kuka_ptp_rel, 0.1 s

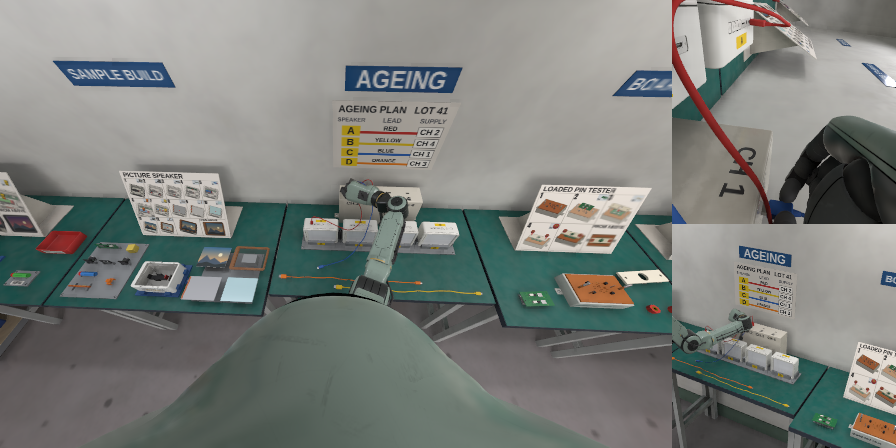R joints 24 28 67 73 -67 -141, 796 -87 971, 88 7 -46, 4 98 21, 2, tips 20 40 129, 24 69 132, 8 54 76, -14 52 68. Torso joints 706. Base. Camera 101 -1 1676, 58 -1 -81, -2 -100 0

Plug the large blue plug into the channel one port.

GRIP(0.0)
